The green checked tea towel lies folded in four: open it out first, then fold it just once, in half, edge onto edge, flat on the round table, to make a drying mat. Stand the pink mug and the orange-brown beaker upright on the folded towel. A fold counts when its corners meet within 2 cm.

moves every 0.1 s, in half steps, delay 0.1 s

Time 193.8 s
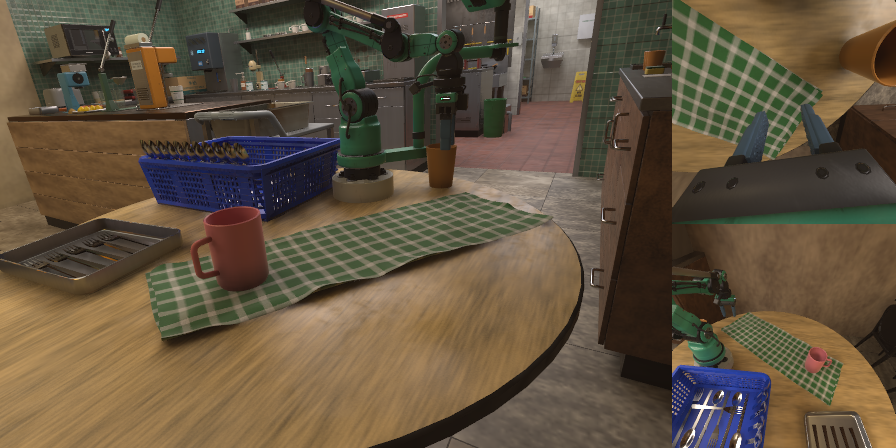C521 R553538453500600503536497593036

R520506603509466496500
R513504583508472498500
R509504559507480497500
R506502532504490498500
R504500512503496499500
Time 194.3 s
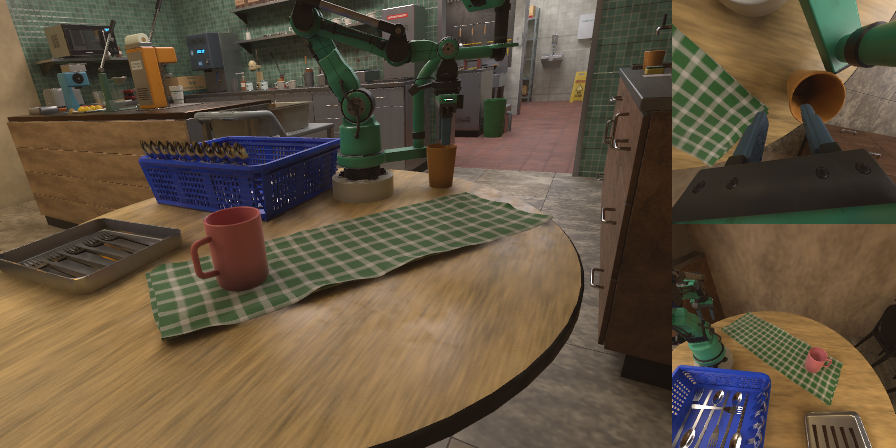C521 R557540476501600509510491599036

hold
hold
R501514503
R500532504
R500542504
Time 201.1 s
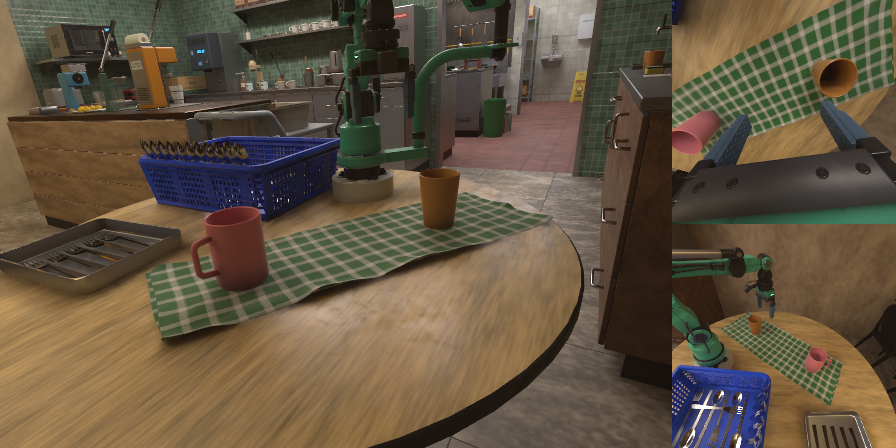C521 R518519417500600500597500523076

hold
hold
hold
hold
hold
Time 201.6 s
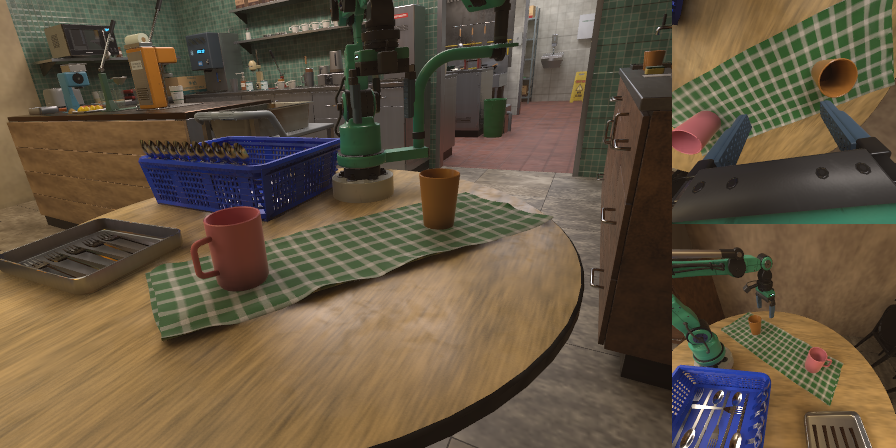C521 R518519417500600500597500523076

done
